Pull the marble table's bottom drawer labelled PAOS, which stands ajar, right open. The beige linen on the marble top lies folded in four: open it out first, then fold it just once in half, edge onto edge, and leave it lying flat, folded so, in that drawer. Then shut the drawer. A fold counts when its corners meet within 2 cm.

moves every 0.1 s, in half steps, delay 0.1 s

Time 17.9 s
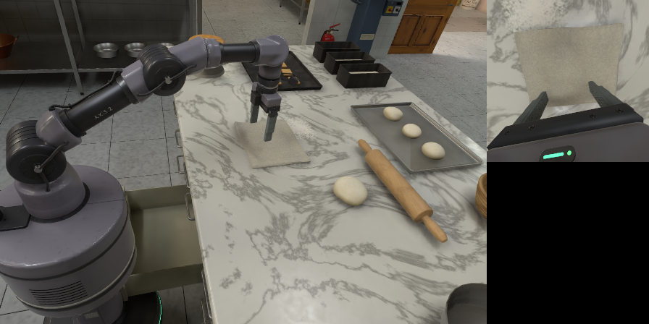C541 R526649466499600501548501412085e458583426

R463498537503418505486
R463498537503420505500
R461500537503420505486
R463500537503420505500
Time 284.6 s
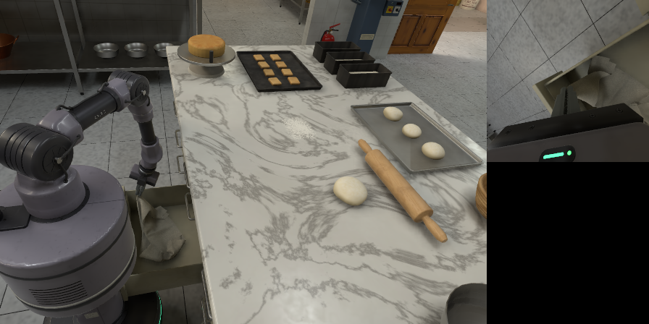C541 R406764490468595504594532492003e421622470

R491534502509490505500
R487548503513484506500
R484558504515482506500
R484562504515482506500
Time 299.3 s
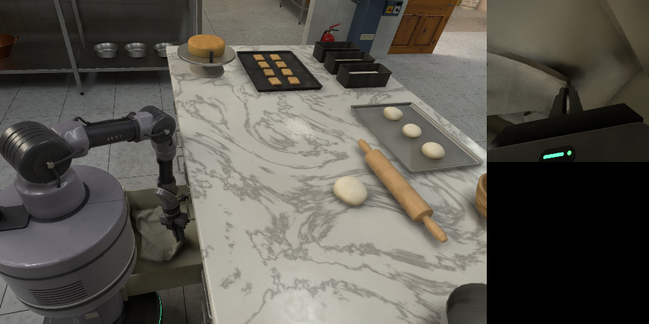C541 R458789448519597485592477468009e443643455

R500500500
hold
hold
R502500499501508496500
R505502497505518491500
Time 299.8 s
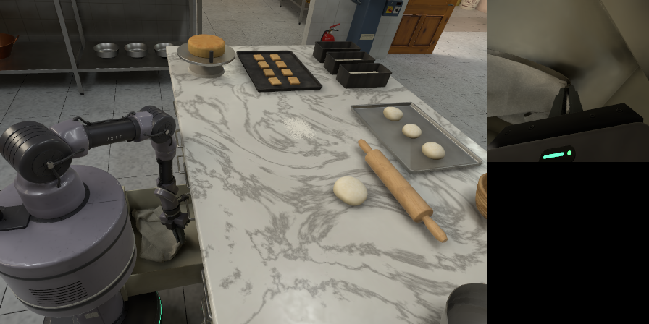C541 R459789448520597485591476466009e443643455

R509504496510530486500
R512504493514544481500
R515504492517554476500
R515504490518556474500
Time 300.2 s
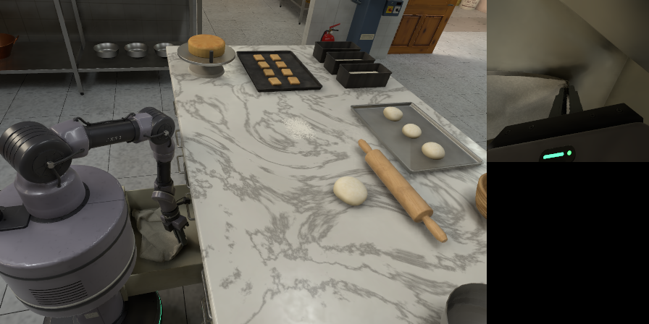C541 R461790446527595486575470441008e442645455

R518506488518556474500
R523508486517554476500
R534510476514544479500
R543512466513532485500
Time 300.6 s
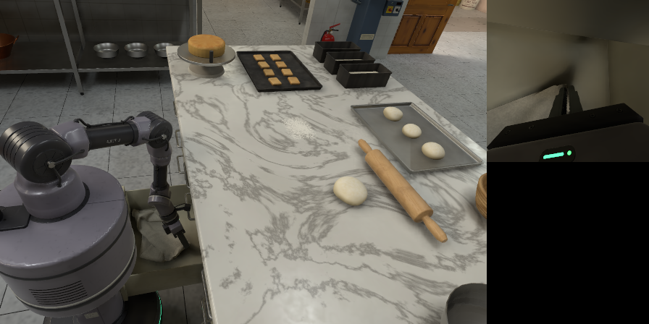C541 R466791444538591485539469413008e440649455

R544512462510524488500
R540510459507518490500
R533510455502512492500
R527508454
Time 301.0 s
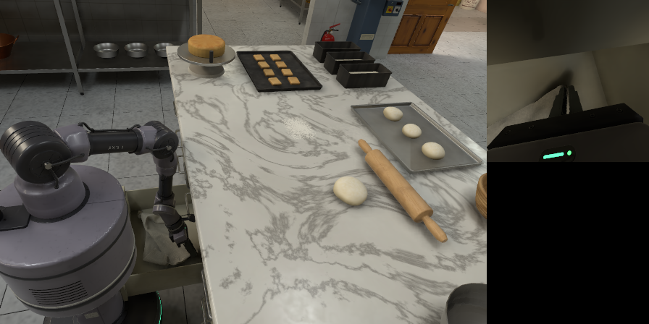C541 R475794435543589484521473406008e446653448

R521510456496502499500
R513514460
R509514469
R506512479498500501505
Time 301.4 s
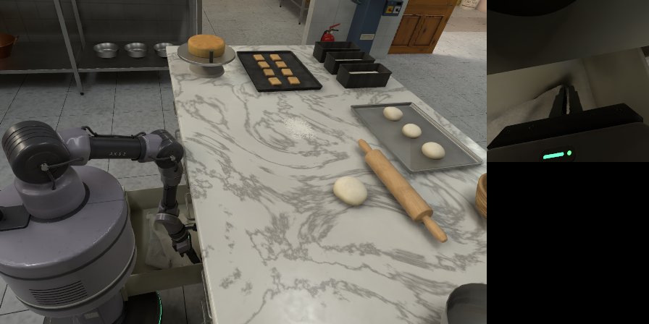C541 R479797426543588482519471406008e451656441

R503508488
hold
hold
R501500498500500500513
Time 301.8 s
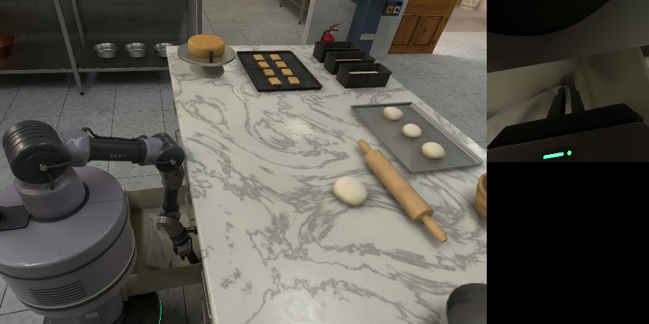C541 R480798424543588481519470406013e452658438

hold
R500500500
R499496502
R499492502
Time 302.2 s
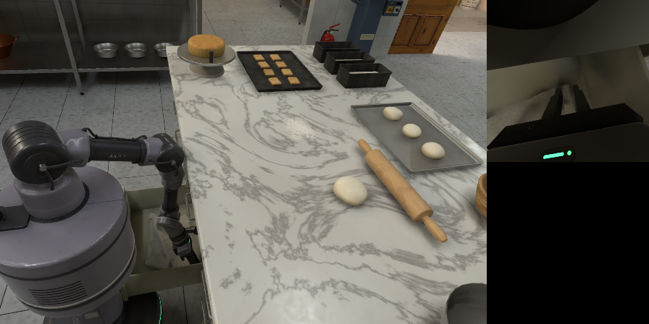C541 R479798424543588481519470406026e452658438

R495482503
R488472505499502502500
R481460507
R473452507499500504508
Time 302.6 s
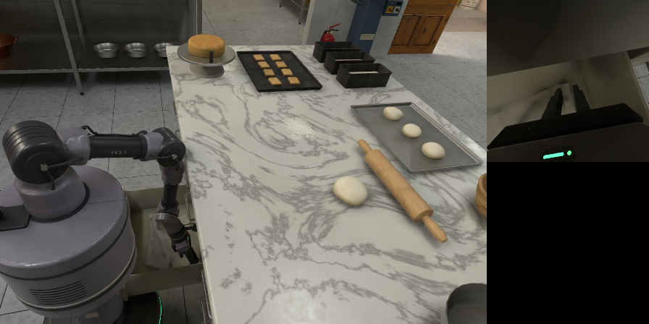C541 R478794424542589481519471406026e453654440

R466446511498500508500
R456442515499502510526
R440432521500502516500
R428422528499502520540
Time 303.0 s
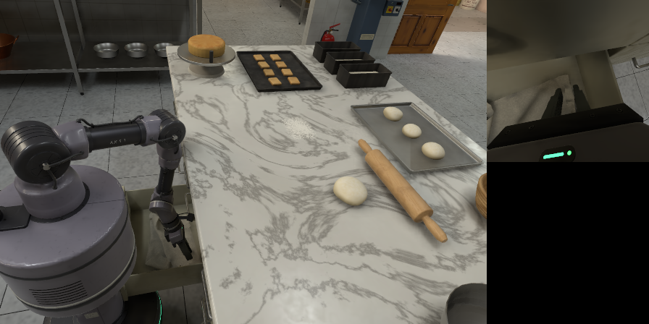C541 R471782427538590480520471406026e452641447

R421418530498504522527
R419418529497504524521
R423418532500502523500
R423418537500502521510
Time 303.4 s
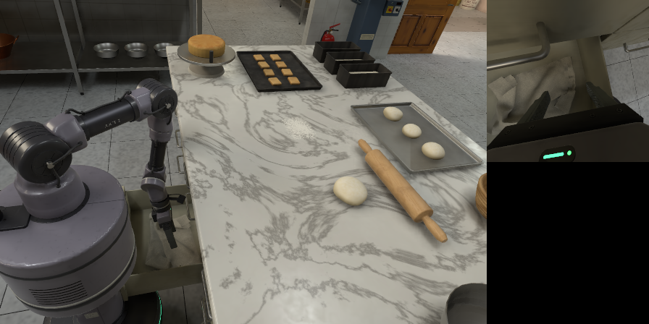C541 R452762434522595480523475406085e445621456

R427420540499502518500
R432426541499502518506
R447442535500502515500
R460458526501502511505
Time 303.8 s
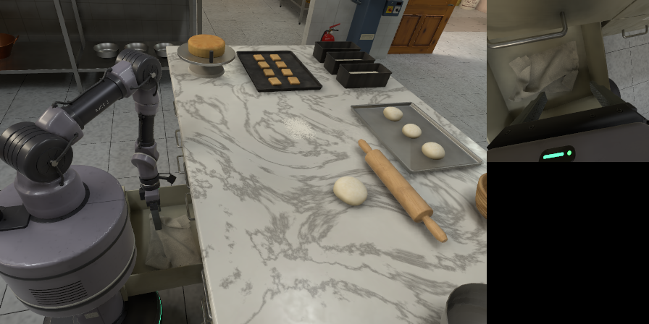C541 R437745443511597480524477406101e433601461

R466466519502500509500
R467466520502500509504
R470468519500502508500
R475474516500500506500
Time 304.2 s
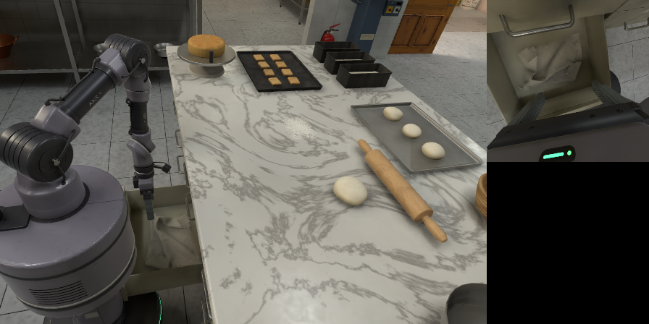C541 R431738447507598481525480405110e427591461

R485486510501500504500
R493496502
hold
hold
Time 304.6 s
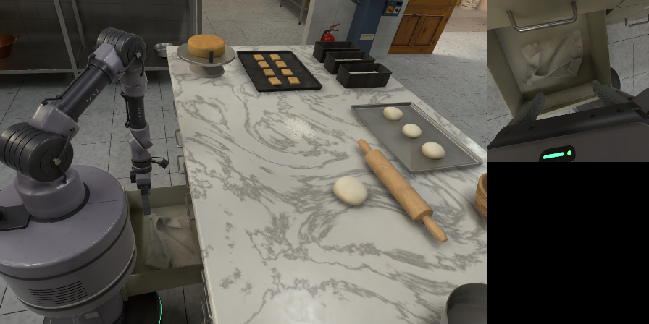C541 R428734450504598481525480405110e424587460

R504514495499494504493
R508534492500486508472
R516560488500476515500
R518578486500470521461
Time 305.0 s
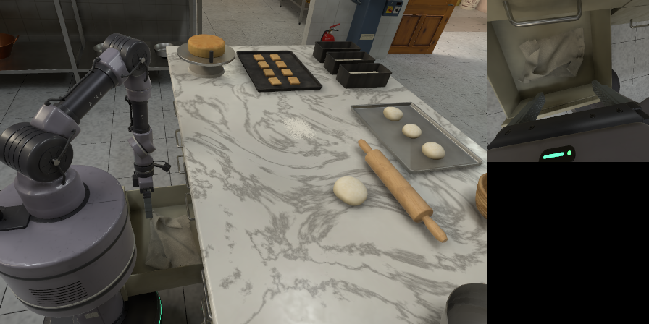C541 R429739448501598481533481407110e427591461

R518574488501472519500
R515558492500476515479
R514550494501478513500
R515554492500476515478
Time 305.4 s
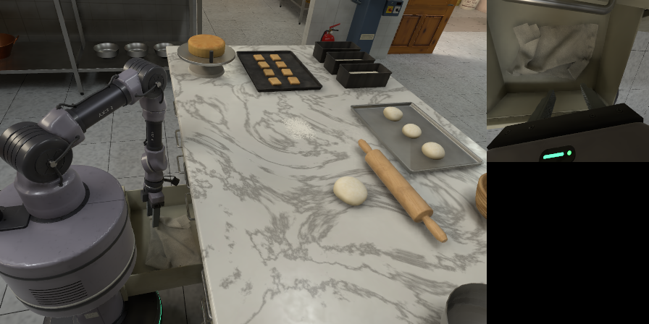C541 R432754445492597479553487416060e437607460

R518572488499470518500
R521592483500464521485
R517600478501466519500
R507598475502474515500
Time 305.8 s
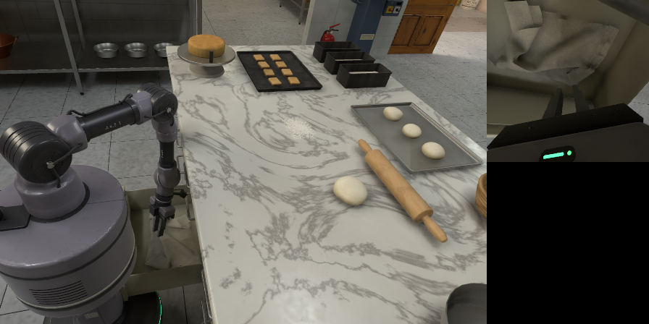C541 R436772442482595476572496431024e445624456

R494592476502484507500
R488586476
R488570482
R491552489
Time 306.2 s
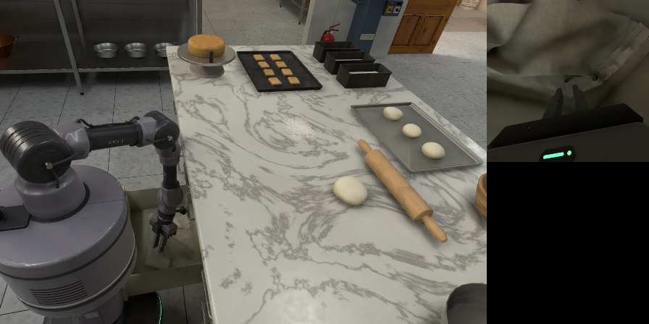C541 R435792437479594474578500438024e446646451

R495536495
R498524499500498500492
hold
R502504501
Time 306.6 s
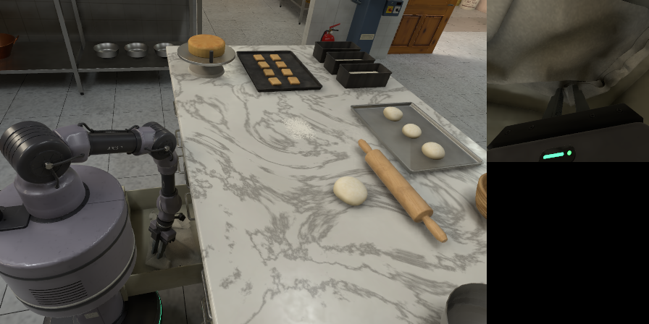C541 R434799436479594473579500438021e444655449

hold
R500500500
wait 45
R500500500500500500492
hold
hold
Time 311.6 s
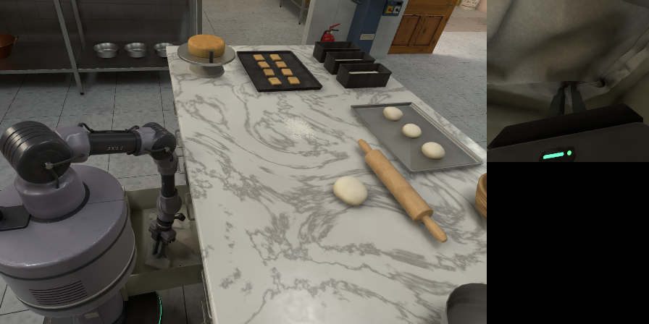C541 R434799436480594474579500439016e444655449

hold
hold
hold
R500500500500500500495
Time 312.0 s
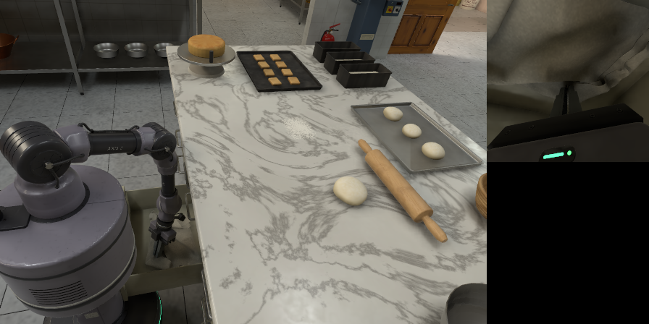C541 R434799436480594474579500439007e444655449

hold
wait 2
R500500500500502500500
R499492498499508498500
R496482493495518496500
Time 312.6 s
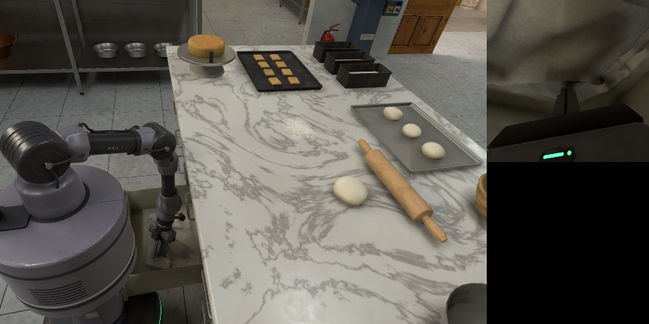C541 R434799436480594474579500438002e444655449

R494470486489532495500
R493460479486544492500
R492460471480556488500
R491468466477562485500
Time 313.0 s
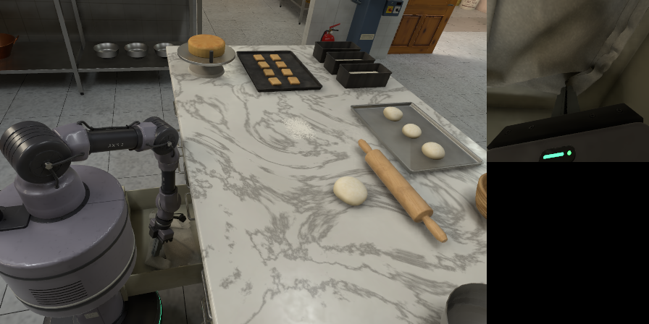C541 R433793433478594473562492422002e446649450

R490474462478566483500
R488478459478566483500
R490482460476566483500
R492486462478562483500
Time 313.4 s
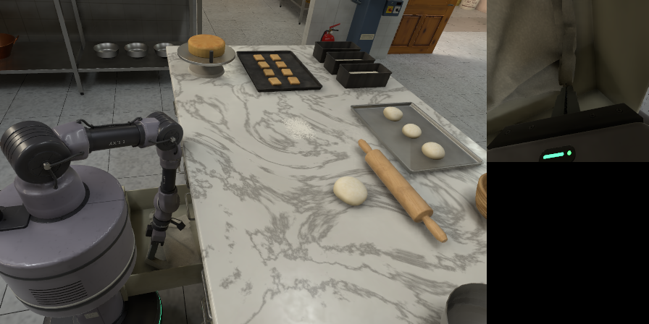C541 R431787426476592470522475406002e450644448

R496492476486538490500
hold
R500500500500502500500
hold
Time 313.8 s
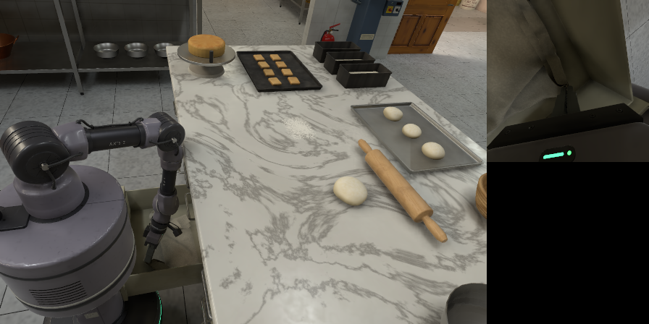C541 R430785421473591468492464407002e452644446

hold
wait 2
R494500498
R488500497
R485500496
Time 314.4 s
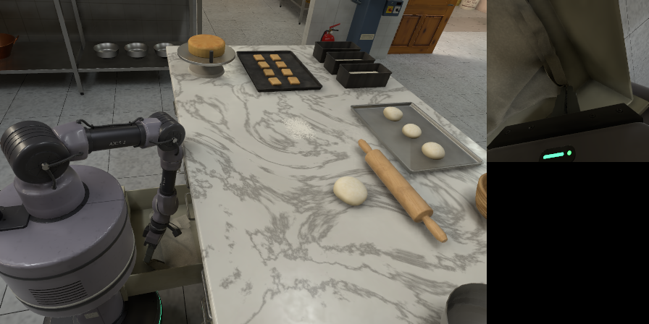C541 R429785420473591468491464407002e452643446

R487500496
hold
hold
hold
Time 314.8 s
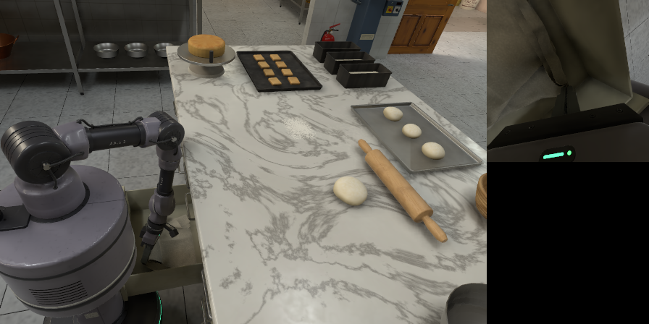C541 R426785420473591468491464407002e451644447

hold
hold
R501500498495504496500
R504500495488508490500
R507502491480514482500
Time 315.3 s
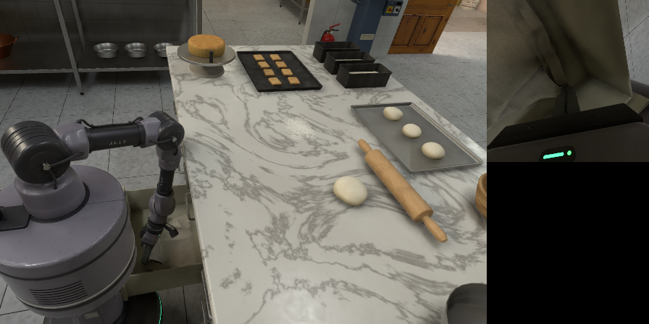C541 R427785419474591467490463408002e450644448

R510504488472520474500
R507508481471528469500
R505512474474536468500
R503518468477540471500
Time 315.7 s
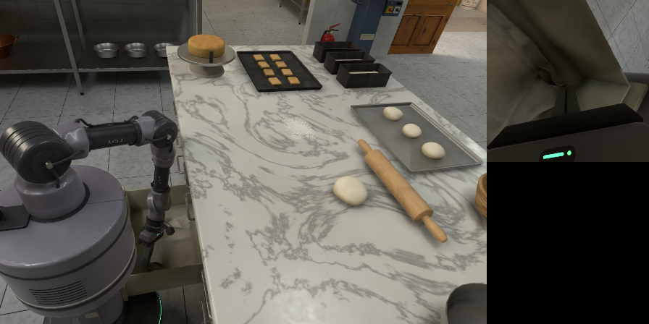C541 R428786416483587454468451419002e444647453

R499522465481542472500
R498524468485538473500
R499524473488532476500
R500526479491526481500
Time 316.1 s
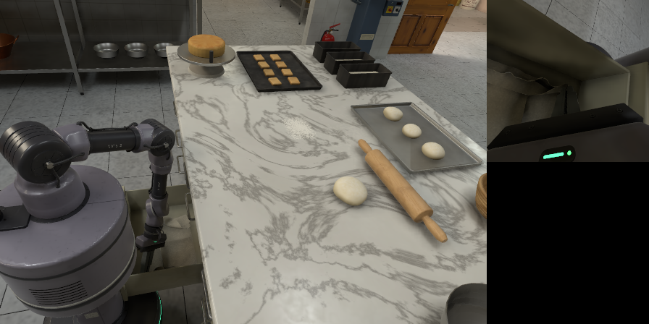C541 R428790409485583446436450441002e442654451

R500528485495522486500
R499526489497516489500
R498520491498512491510
R501510496500506494500
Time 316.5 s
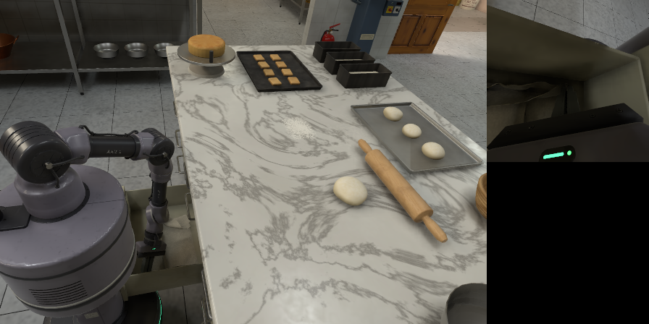C541 R428796405485582444422456456002e442661447

R501504498
hold
R500500500500500500512
hold
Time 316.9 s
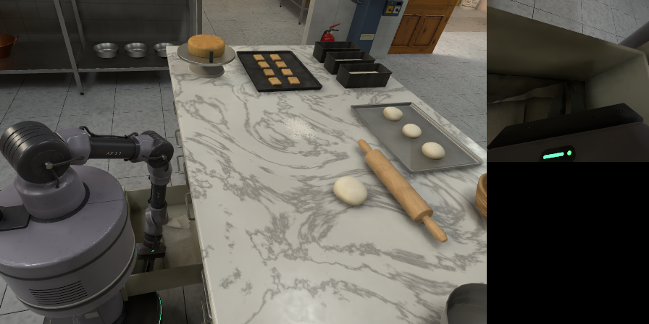C541 R428797405486582444419458459012e441662447

hold
R500496500
R499492502
R502482507502498501500
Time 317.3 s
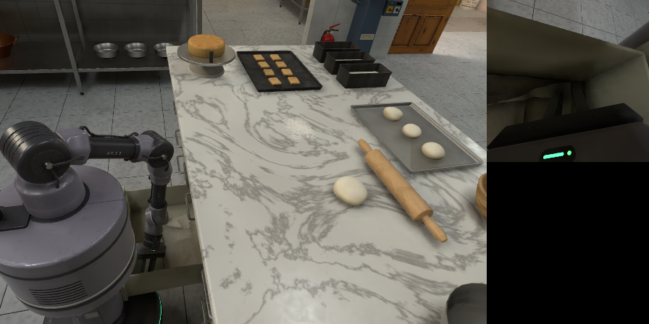C541 R428797405486582444419458459024e442662447

R505472512501496502500
R505460518501494504500
R504452522501492504505
R503446526503490505500
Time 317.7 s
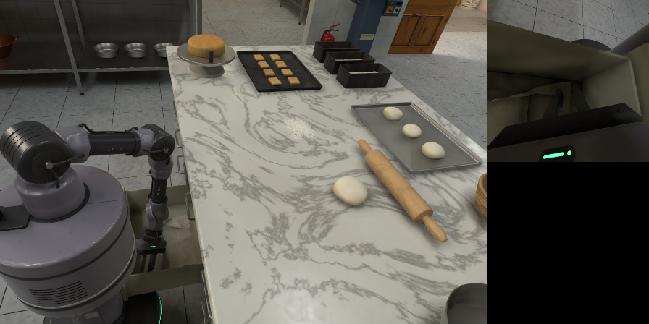C541 R429791407486582445421457456024e443656450

R504442532507486506523
R502432546514476510500
R498418560519468516533
R496412567522464517500
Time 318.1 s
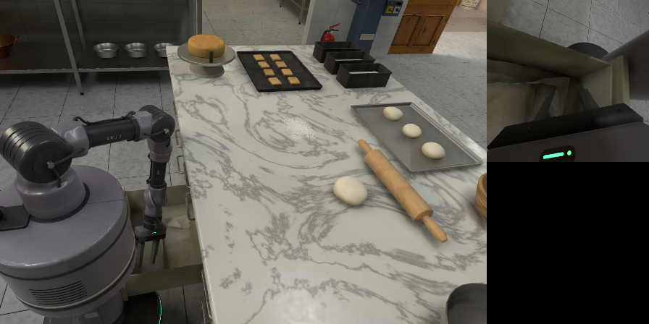C541 R430778415489585449429457443047e442640456

R495410571524462517517
R496414574524458517500
R497422578522456517511
R495430584522456517500
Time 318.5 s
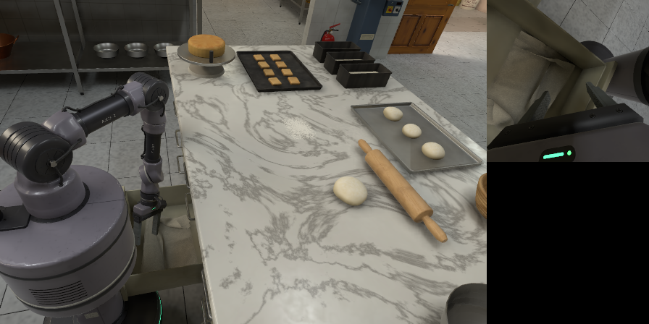C541 R429758431493592463455463419084e437616462

R496436588523454515511
R498440589523454515500
R497446584521456514504
R498460566516466511500
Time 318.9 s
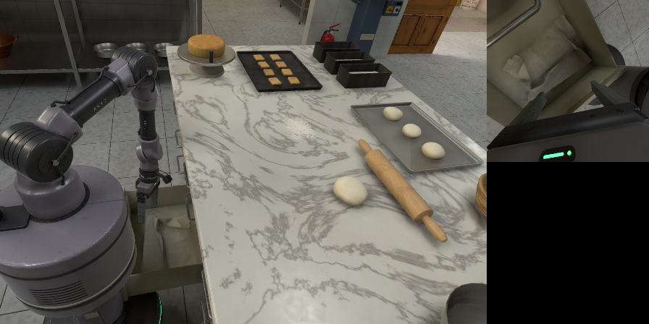C541 R428744450493597476489476404106e430598462

R498474543510478507500
R500488523507490504500
hold
R500500500500500500500
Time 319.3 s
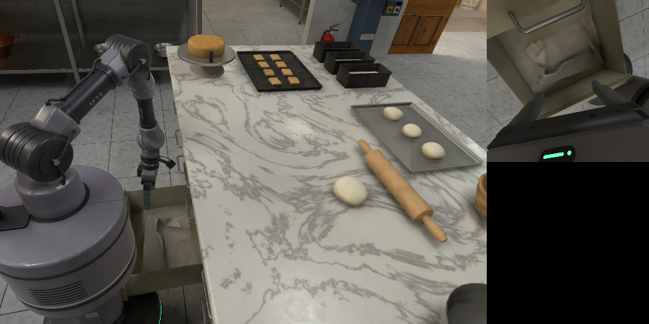C541 R427737460492598484509484402110e427592461

hold
R500500500
hold
R500500500499502502495
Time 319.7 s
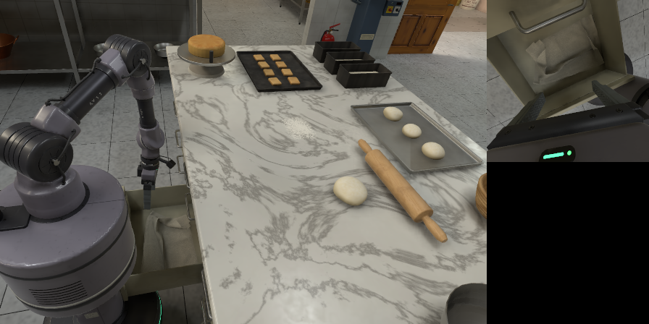C541 R427737460492598483509484402110e427592461

R499504504499508502500
R496510507499518502482
R492520514498536506500
R490530522495552509481
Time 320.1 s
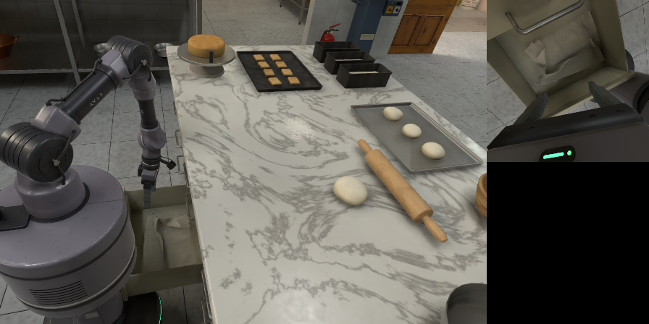C541 R427738461490598484502484401092e428593461

R488536530495568511500
R485540533494580513480
R484544535496584513500
R485544537496584513481
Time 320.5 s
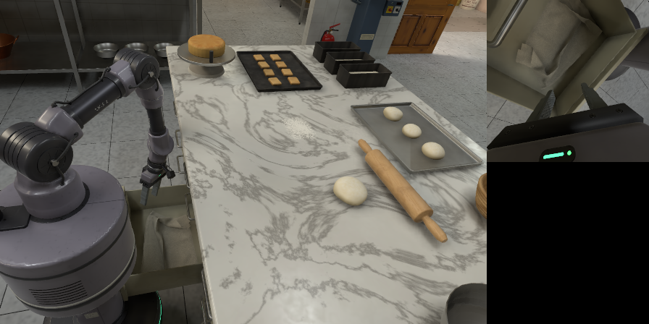C541 R424745466478596486464479409063e433602462

R487542540496584513500
R489542540496584513480
R489544540497584512500
R491546541497582512485
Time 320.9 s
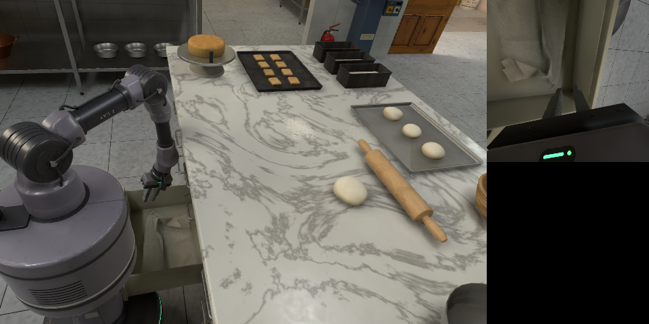C541 R420756475463593503416468456015e438614461

R493556542497574512500
R495570542500560508500
R495580540501538504500
R496584536502518501500
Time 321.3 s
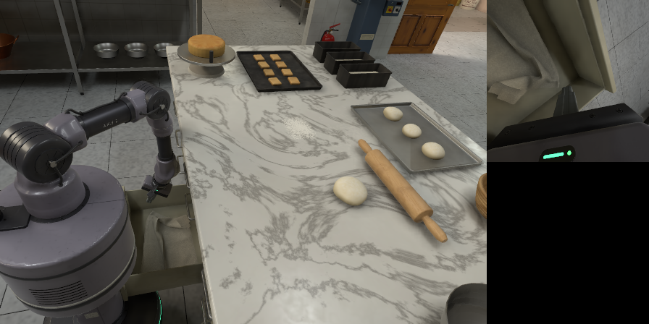C541 R418768484462590520409460505000e438628461

R497586534
R497586532502502499500
R498580529
R499568525
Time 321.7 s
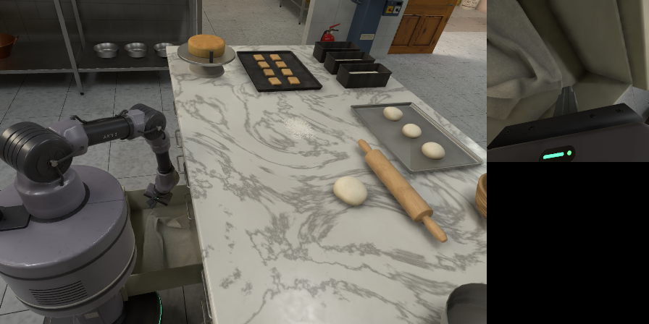C541 R417787491462590522410459512000e433648460

R500548516
R500532506
R501522502
R501514502
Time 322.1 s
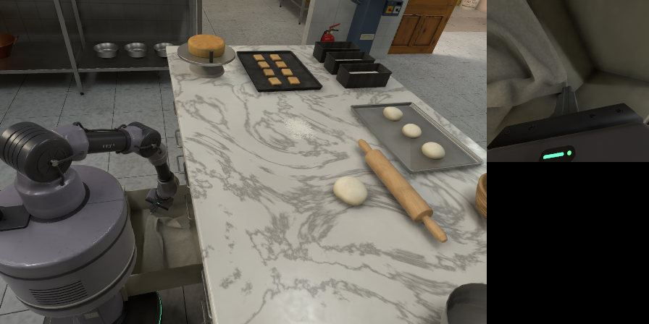C541 R417798494462590523410459512000e429662456

R502508501
hold
hold
hold
